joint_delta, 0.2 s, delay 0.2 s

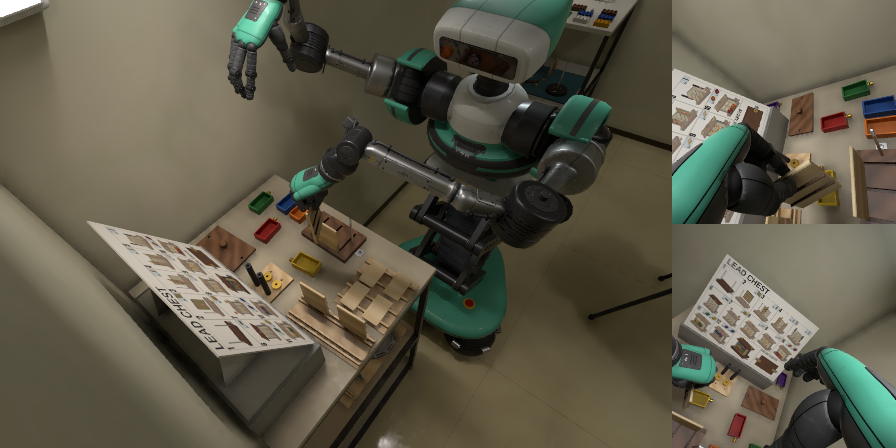R joints 132 50 -60 84 -97 115 -148, 472 -281 1299, 0 0 -100, 100 0 0, 96, tips 15 -12 123, 21 106 124, 4 106 125, -13 107 122, -28 104 102. L joints 108 7 -77 80 82 -69 20, 518 -169 1040, 1 -2 -100, -57 82 -2, 0, tips 15 -42 124, 16 -56 125, 7 -45 62, -10 -43 55, -22 -42 50. Torso joints 190. Base. Camera 862 297 1672, -41 -48 -78, -67 74 -9

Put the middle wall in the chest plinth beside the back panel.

R500500500501500500501500 L468496530543547504388500t505468482i507533480m500500500r500500500l500500500
